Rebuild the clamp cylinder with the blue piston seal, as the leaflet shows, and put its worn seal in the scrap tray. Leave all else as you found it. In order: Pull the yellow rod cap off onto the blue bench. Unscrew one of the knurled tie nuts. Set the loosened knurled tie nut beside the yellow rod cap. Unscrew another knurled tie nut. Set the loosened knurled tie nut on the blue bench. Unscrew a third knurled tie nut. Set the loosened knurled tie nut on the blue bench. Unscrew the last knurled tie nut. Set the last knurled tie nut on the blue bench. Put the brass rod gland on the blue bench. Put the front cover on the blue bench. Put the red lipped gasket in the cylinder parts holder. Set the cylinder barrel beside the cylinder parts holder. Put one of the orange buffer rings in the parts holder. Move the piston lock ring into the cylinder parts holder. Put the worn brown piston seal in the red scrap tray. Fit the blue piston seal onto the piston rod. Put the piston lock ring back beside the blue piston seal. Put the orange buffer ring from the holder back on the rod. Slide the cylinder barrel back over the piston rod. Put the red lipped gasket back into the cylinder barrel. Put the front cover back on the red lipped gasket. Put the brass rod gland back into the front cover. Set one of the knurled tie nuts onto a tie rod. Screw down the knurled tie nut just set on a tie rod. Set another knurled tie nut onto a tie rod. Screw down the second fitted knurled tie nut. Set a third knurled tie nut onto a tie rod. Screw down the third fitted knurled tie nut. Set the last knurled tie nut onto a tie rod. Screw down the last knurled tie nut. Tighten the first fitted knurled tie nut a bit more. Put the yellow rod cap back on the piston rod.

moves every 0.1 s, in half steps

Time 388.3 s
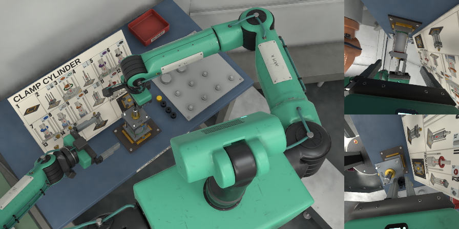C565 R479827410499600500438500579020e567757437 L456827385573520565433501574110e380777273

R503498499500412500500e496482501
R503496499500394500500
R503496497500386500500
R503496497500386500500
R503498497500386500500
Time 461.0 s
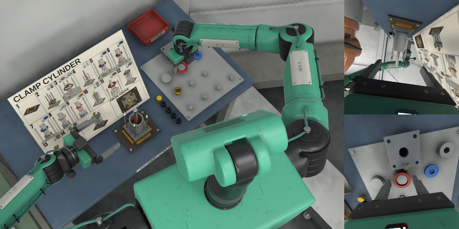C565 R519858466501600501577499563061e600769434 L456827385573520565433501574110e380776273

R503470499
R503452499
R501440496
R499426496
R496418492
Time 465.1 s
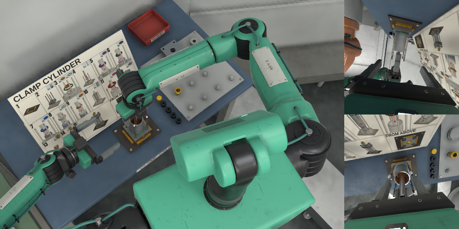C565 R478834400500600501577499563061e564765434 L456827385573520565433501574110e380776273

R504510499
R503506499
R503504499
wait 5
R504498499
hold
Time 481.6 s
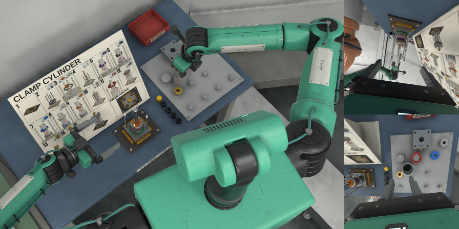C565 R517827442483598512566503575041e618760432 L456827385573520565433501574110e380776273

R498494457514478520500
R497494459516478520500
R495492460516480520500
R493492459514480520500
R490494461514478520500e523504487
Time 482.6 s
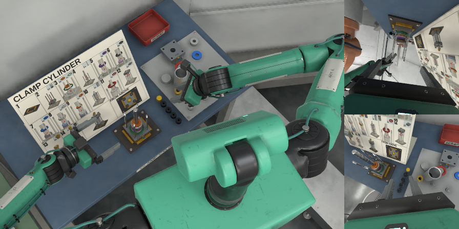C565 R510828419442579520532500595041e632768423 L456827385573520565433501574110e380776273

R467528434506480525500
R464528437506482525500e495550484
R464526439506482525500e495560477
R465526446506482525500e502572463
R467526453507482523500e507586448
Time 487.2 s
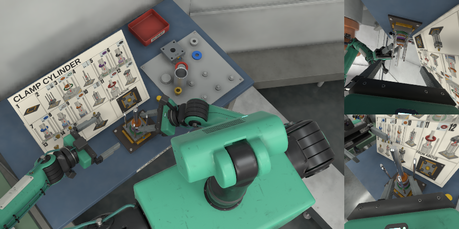C565 R481841400418557509510499599041e616828377 L456827385573520565433501574110e380776273

R494498500
hold
hold
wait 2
R501500498
R496500499
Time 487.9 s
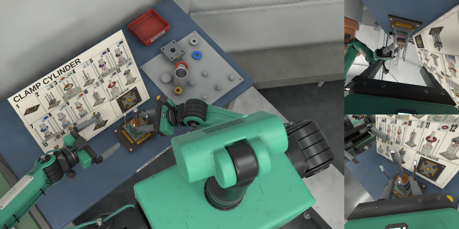C565 R480841400418556509510499599041e615828377 L456827385573520565433501574110e380776273

R494498500
R494498500
R494498500
R494500500
R493500502
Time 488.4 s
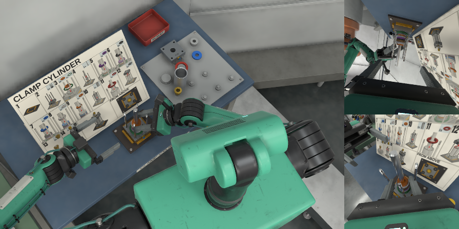C565 R478841400418556509510499599041e613829378 L456827385573520565433501574110e380776273

R493498502498500499500
R496498501
R498498499
R498498499
hold
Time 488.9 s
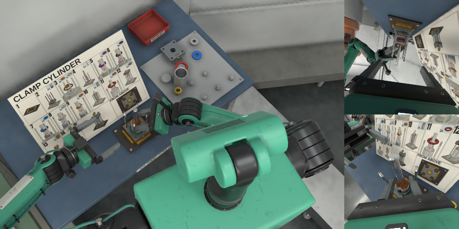C565 R476841401418557508510500599041e611830378 L456827385573520565433501574110e380776273

hold
hold
R503498499502500501497
R504496499
R504498499500500500497
hold
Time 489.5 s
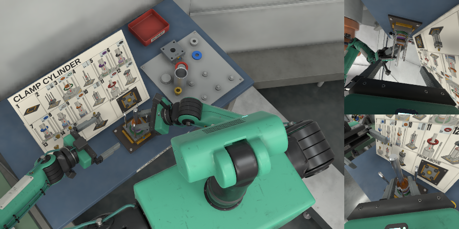C565 R477841401418557509510500599035e611829378 L456827385573520565433501574110e380776273

R502498501500500500497
hold
R501498498502500501497
hold
R503498499500500500497
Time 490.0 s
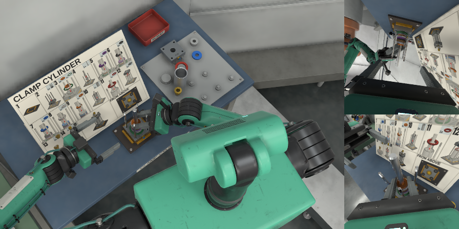C565 R476841401418557509510499599030e611830378 L456827385573520565433501574110e380776273

hold
R503498499500500500497
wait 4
R503496499
R501492498
R501490498
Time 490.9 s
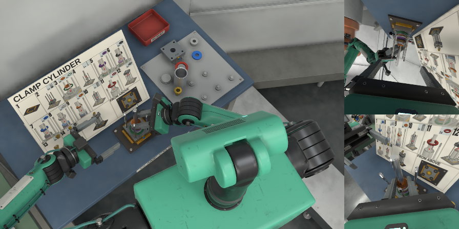C565 R476840401418557509510499599030e611830378 L456827385573520565433501574110e380776273

R501488498
R502488501
R502488501
R503490499
R503492499
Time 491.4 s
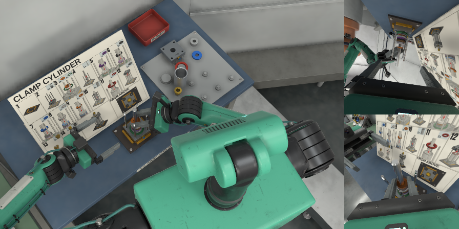C565 R476838401418557509510499599030e610829379 L456827385573520565433501574110e380776273

R503494499
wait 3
R503498499
R503496499
R503492499
R503490499
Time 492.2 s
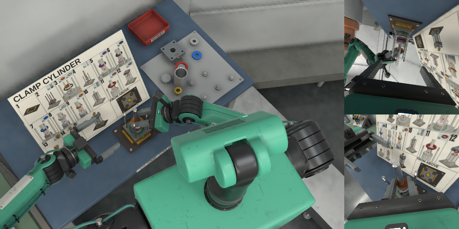C565 R477837401418557509510499599030e610829379 L456827385573520565433501574110e380776273

R503490499
R503490499
R502488501
R502486501
R503486499
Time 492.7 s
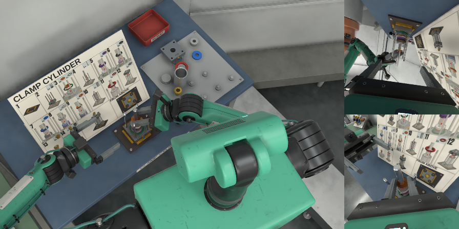C565 R477834401418557509510499599030e610829380 L456827385573520565433501574110e380776273

R503486499
R503486499
R503486499
R503486499
R501486498
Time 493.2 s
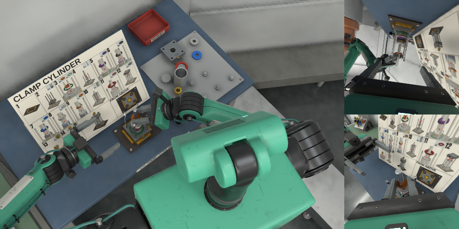C565 R477831401418557509510499599030e609829381 L456827385573520565433501574110e380776273

R501486498
R503486499
R503486499
R502486501
R502486501
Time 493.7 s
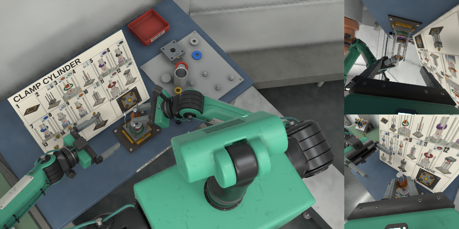C565 R477828401418557509510499599030e608828382 L456827385573520565433501574110e380776273

R502486501
R503488499
R503488499
R503488497
R503488497
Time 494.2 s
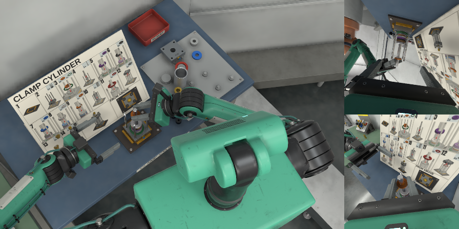C565 R477825401418557509510499599030e607828383 L456827385573520565433501574110e380776273

R503488497
R501486498
R500486500
R500486500
R503488499
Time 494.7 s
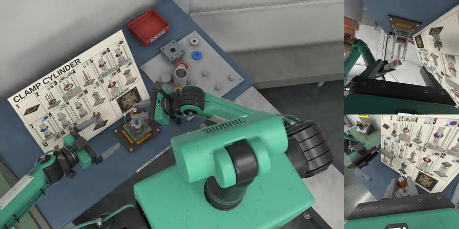C565 R476822401418557509510499599030e606828384 L456827385573520565433501574110e380776273

R504486499
R504486499
R503486499
R503488499
R503488499
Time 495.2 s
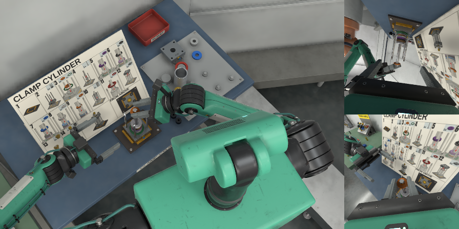C565 R477819401418557509510499599030e605827386 L456827385573520565433501574110e380776273

R503488499
R503488499
R503486499
R503486499
R503486499
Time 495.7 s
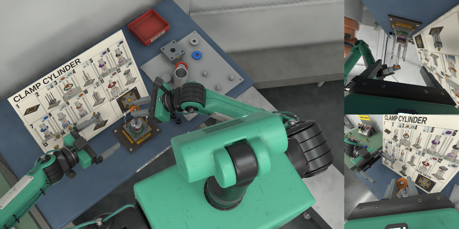C565 R477816401418557509510499599030e604827387 L456827385573520565433501574110e380776273

R503486499
R503486499
R501486496
R501488496
R503490499
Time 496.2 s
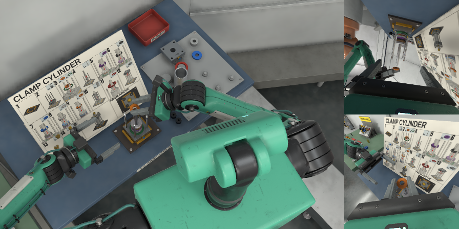C565 R477813400418557509510499599030e602827388 L456827385573520565433501574110e380776273

R502492501
R502494501
R503496499
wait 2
R503498499
hold
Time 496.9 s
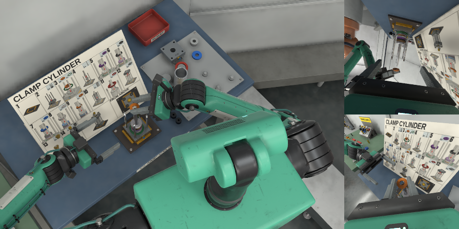C565 R476811401418557509510499599030e602826389 L456827385573520565433501574110e380776273

R508498503499502502500
R518498508
R532498517500504500500
R544498526500508500500
R555498531500510500500
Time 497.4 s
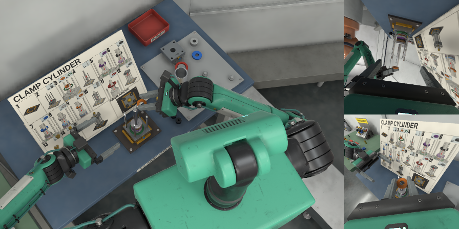C565 R483811405418557512515500599030e608825388 L456827385573520565433501574110e380776273

R562498534500510500500
R568502536500510500500
R570506536499510502500
R569512534500510500500
R567518533500512500500
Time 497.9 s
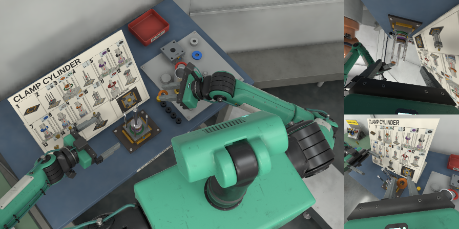C565 R501813415420557520524500597030e626819385 L456827385573520565433501574110e380776273

R564522534500512500500
R564526534500512500500
R564530534500512500500
R562536534500512500500
R562538534500512500500
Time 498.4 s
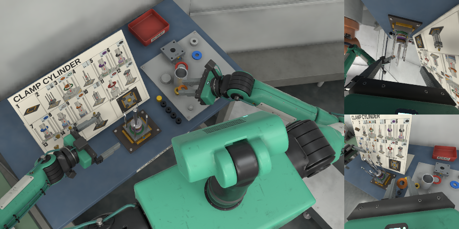C565 R517822424422557528534500594030e644812378 L456827385573520565433501574110e380776273

R565538533500512500500
R565536533502512501500
R563536532502512501500
R558540528500512500500
R553546524500514500500
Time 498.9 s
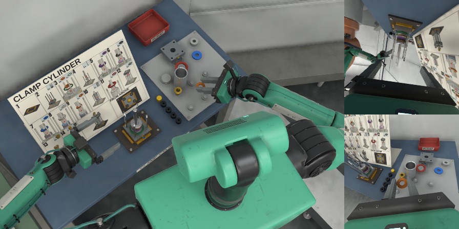C565 R533832433426556536544500590030e656804370 L456827385573520565433501574110e380776273

R544556521501510498500e516492478
R530568512e506498487
R517568506500502500500e499506491
R506562500e491514489
R501546498
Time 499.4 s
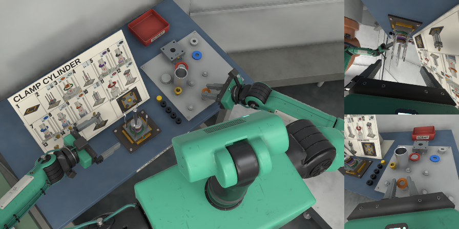C565 R539849436427557539547500588030e658804365 L456827385573520565433501574110e380776273

R499532497
R499518497
hold
hold
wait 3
R500502500
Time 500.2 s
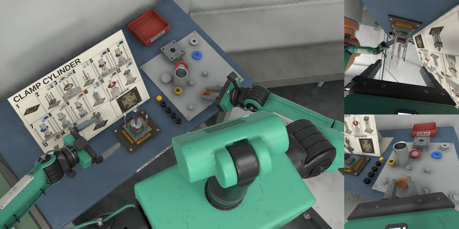C565 R539852436427557539547500588030e656806364 L456827385573520565433501574110e380776273

R502504501
R502506501
R501508498
R499506497
R500504500
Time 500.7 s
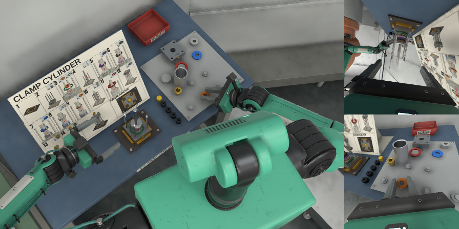C565 R538854436427557539547500588030e656807364 L456827385573520565433501574110e380776273

R500502500
R501502498501500498500
R501500498
hold
hold
hold
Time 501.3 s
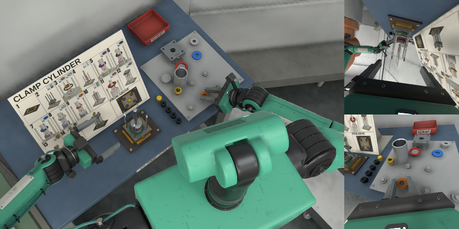C565 R538855436428557539547500588030e655807364 L456827385573520565433501574110e380776273

R499502497502500501500
R499502496
hold
R503498497
R503500499
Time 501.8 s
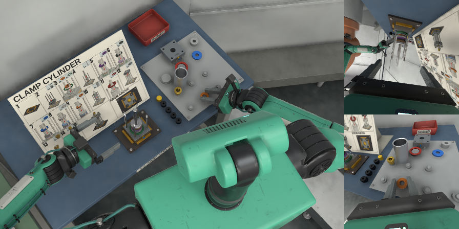C565 R538856436428557539547499588030e655808364 L456827385573520565433501574110e380776273

hold
R501500498
R501500498
R503502499
hold
R501500498
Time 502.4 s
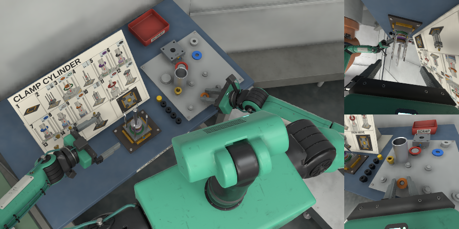C565 R539856436428557539547499588030e655807364 L456827385573520565433501574110e380776273

R501500498
R501502498
hold
hold
R500500500
hold
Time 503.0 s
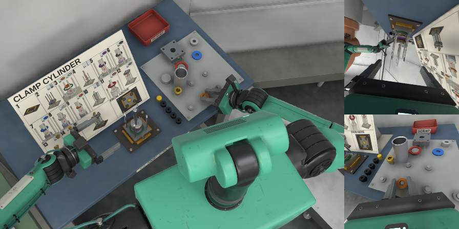C565 R538857436428557539547499588030e655808364 L456827385573520565433501574110e380776273

R501502498
hold
R501498498
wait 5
R501498498500500500514
hold
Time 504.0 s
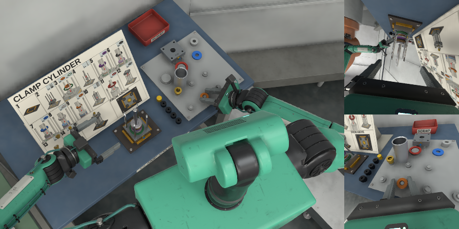C565 R538857436428557539547499588043e655808364 L456827385573520565433501574110e380776273

hold
hold
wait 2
R501488498
R501476496
R501460496
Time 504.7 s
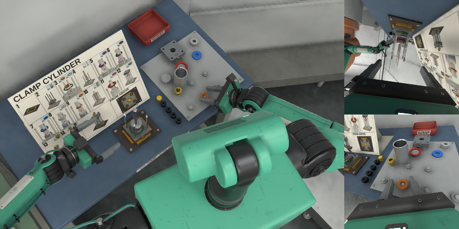C565 R538853435428557539547499588044e655807364 L456827385573520565433501574110e380776273

R497448495500498500500
R484446478500494500500
R469454460500490500500
R457470445500486500500
R452480442500482500500
